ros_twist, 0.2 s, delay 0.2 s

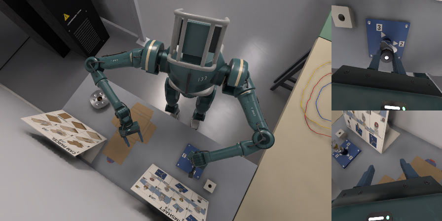R 474 -219 189, 58 40 -71, 58 -81 1, 72. L 475 148 133, 0 -1 -100, -40 -92 1, 32. Base. Camera 534 50 1304, -25 -13 -96, -28 96 -5

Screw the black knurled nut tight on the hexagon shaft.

right_twist: {linear: {x: 0.000, y: 0.000, z: 0.000}, angular: {x: 0.00, y: 0.00, z: 0.00}}
right_gripper: {position: 0.072}
left_twist: {linear: {x: 0.004, y: -0.001, z: -0.005}, angular: {x: 0.02, y: -0.02, z: -2.07}}
left_gripper: {position: 0.000}
cmd_vel: {linear: {x: 0.000, y: 0.000}, angular: {z: 0.00}}
